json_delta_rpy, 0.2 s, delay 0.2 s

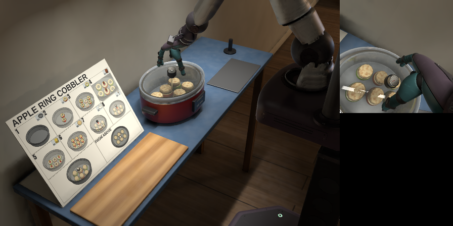R 556 -9 174, -3 -1 -100, 99 -14 -2, 96, tips 15 -12 123, 24 106 124, 7 106 125, -10 39 64, -21 39 59. Base. Camera -172 1027 890, 47 -66 -59, -82 -57 -2

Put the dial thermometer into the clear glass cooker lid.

{"arm": {"position": {"x": -0.6, "y": -0.4, "z": 9.3}}}
